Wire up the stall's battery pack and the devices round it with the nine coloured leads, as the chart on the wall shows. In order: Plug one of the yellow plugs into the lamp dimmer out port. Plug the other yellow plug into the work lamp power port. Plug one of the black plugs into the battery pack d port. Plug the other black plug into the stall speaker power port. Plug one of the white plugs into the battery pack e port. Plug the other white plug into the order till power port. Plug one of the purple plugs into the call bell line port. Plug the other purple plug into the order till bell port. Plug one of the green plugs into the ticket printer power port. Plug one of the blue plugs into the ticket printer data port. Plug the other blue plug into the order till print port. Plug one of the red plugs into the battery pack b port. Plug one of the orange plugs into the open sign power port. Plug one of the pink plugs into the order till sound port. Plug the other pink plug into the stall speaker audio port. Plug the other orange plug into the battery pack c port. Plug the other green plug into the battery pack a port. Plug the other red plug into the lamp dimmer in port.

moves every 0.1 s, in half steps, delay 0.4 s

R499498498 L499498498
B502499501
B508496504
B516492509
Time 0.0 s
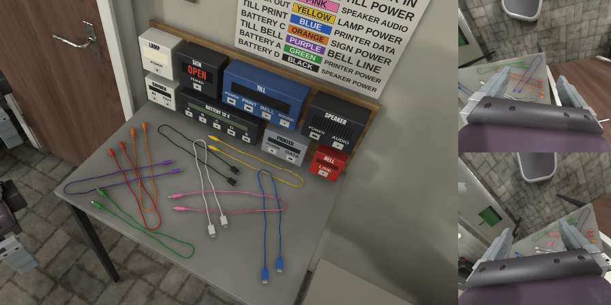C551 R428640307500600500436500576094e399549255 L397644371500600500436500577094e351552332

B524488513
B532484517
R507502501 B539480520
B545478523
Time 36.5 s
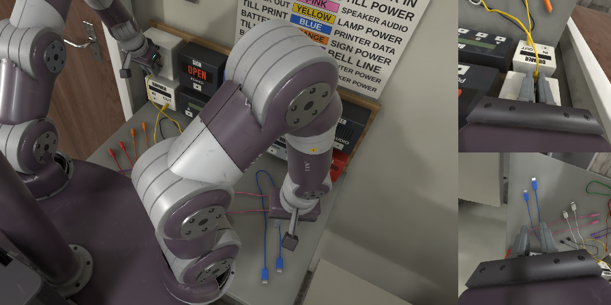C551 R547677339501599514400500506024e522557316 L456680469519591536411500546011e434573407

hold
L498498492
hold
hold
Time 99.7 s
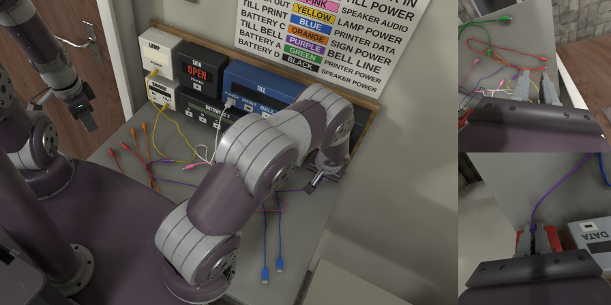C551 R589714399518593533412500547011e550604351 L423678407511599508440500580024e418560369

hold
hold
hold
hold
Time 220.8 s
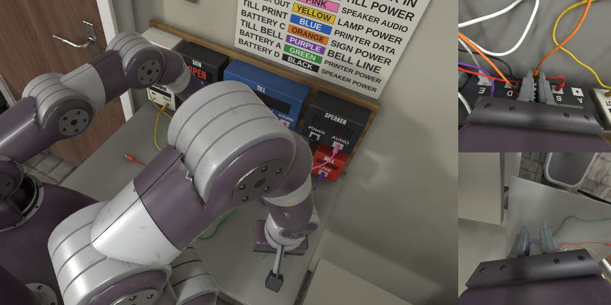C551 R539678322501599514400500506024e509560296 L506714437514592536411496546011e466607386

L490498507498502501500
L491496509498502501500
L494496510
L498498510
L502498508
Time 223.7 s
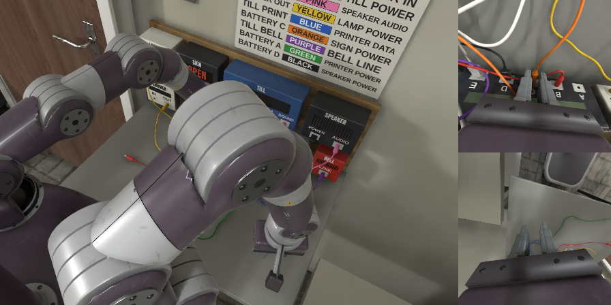C551 R539678322501599514400500506024e509560296 L506714443517591539412496547017e465608388

hold
hold
hold
L497498499500500500483
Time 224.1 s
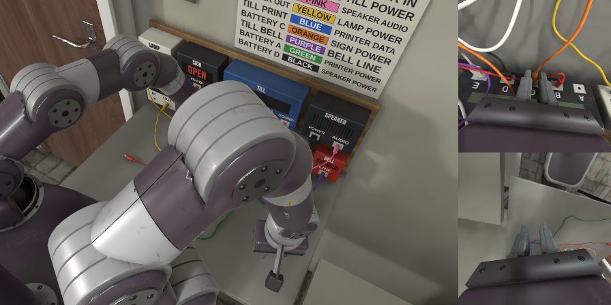C551 R539678322501599514400500506024e509560296 L506715442522587545412498548017e464609386

hold
hold
hold
hold
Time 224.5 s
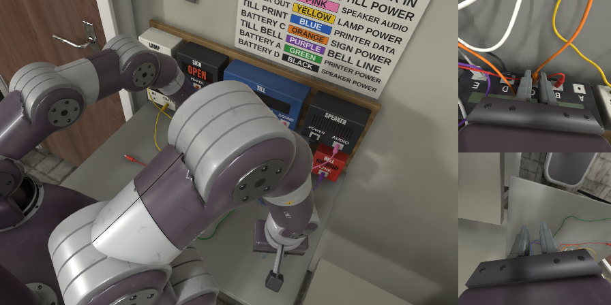C551 R539678322501599514400500506024e509560296 L506715442522587545412498548017e464609386

hold
L498498501
L498498505
L501500511501498502500
L501500515
L502500517
hold
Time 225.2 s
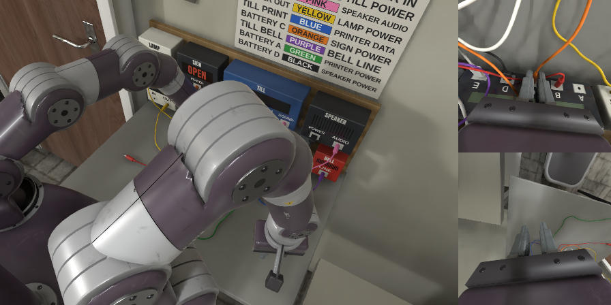C551 R539678322501599514400500506024e509560296 L506715442522587544412498548011e464609387

L502500513
L500500509
L496500504
L494500501
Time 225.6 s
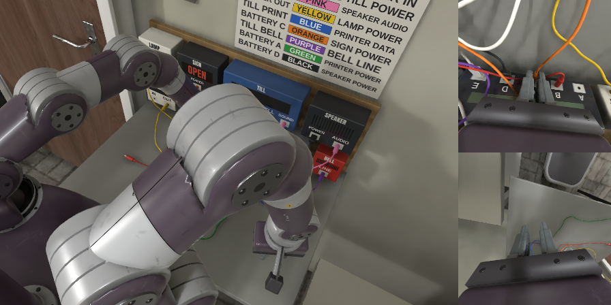C551 R539678321501599514400500506024e509560296 L506715442521587544412497548011e464609387

hold
hold
L497498499500500500500
hold
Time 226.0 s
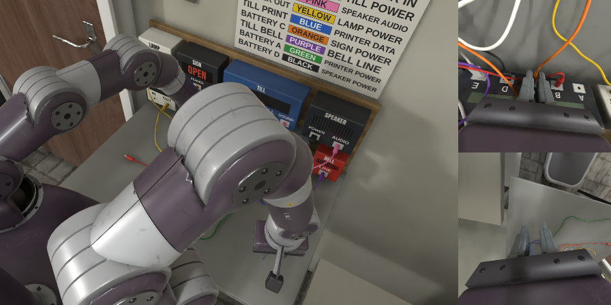C551 R539678322501599514400500506024e509560296 L506715442522587544412497548011e464609387

hold
hold
L497498499
hold
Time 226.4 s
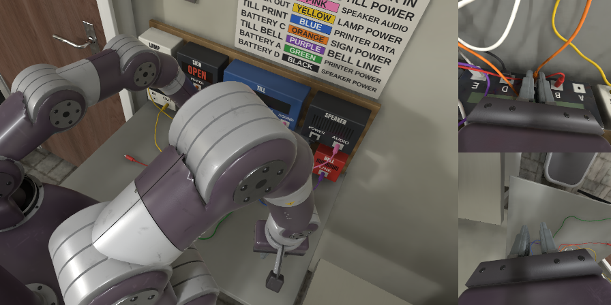C551 R539678322501599514400500506024e509560296 L506715442522587544412498548011e464609387

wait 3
L497498499500500500514
L496498497502500499506
L495498498502498499500
hold
L499498503499500503500
L502498504495500507500
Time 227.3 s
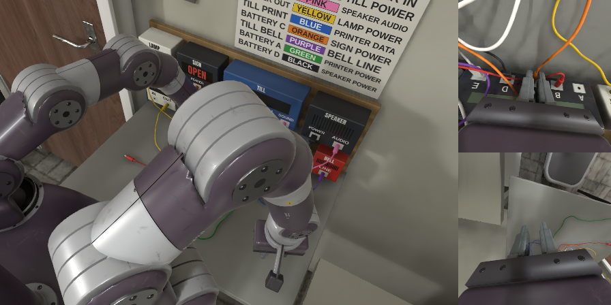C551 R539678322501599514400500506024e509560296 L505715442522587544412497548025e464609386

L499504498495500507500
L496510497497500504500
L498510501
L498512501
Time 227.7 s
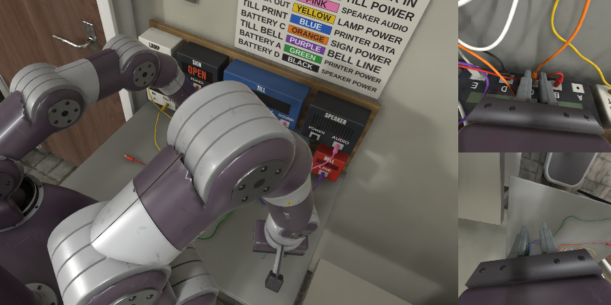C551 R539678322501599514400500506024e509560296 L505714443520587544412496547017e465608387

L497510499
hold
hold
hold
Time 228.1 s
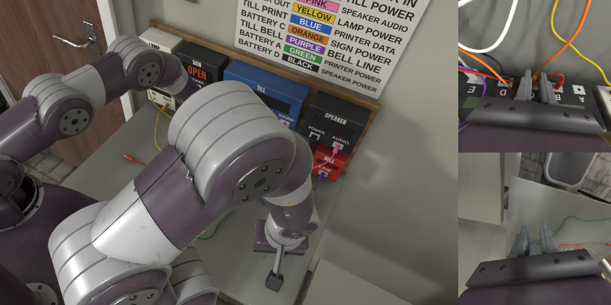C551 R539678322501599514400500506024e509560296 L505717443518589542412495547017e466611388

hold
L499498498500500500483
hold
hold
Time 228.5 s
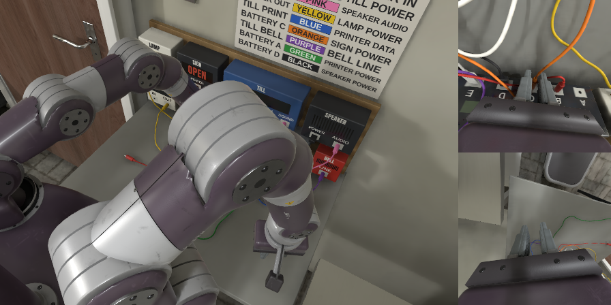C551 R539678322501599514400500506024e509560296 L505718443518589543412495547017e466611388

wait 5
L496500500
hold
hold
L497500504
